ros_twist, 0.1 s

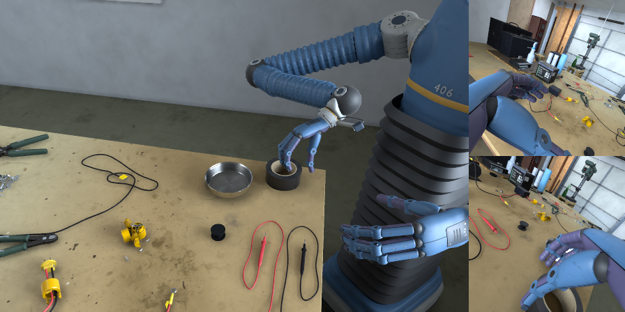R 562 -96 99, 34 19 -92, 90 -36 25, 62, tips 15 2 143, 23 79 143, 6 79 142, -10 81 137. L 729 243 294, 27 -87 -40, -96 -25 -12, 116, tips 15 27 139, 23 -111 142, 6 -111 142, -11 -111 137. Camera 1155 483 749, -42 -68 -60, -85 53 0

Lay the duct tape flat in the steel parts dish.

right_twist: {linear: {x: 0.000, y: 0.000, z: 0.000}, angular: {x: 0.00, y: 0.00, z: 0.00}}
right_gripper: {position: 0.062}
right_thumb: {thumb_x: 0.000, thumb_y: 0.000, thumb_z: 0.000}
right_index: {index_x: 0.000, index_y: 0.000, index_z: 0.000}
right_middle: {middle_x: 0.000, middle_y: 0.000, middle_z: 0.000}
right_ring: {ring_x: 0.000, ring_y: 0.000, ring_z: 0.000}
left_twist: {linear: {x: 0.000, y: 0.000, z: 0.000}, angular: {x: 0.00, y: 0.00, z: 0.00}}
left_gripper: {position: 0.116}
left_thumb: {thumb_x: 0.000, thumb_y: 0.000, thumb_z: 0.000}
left_index: {index_x: 0.000, index_y: 0.000, index_z: 0.000}
left_middle: {middle_x: 0.000, middle_y: 0.000, middle_z: 0.000}
left_ring: {ring_x: 0.000, ring_y: 0.000, ring_z: 0.000}
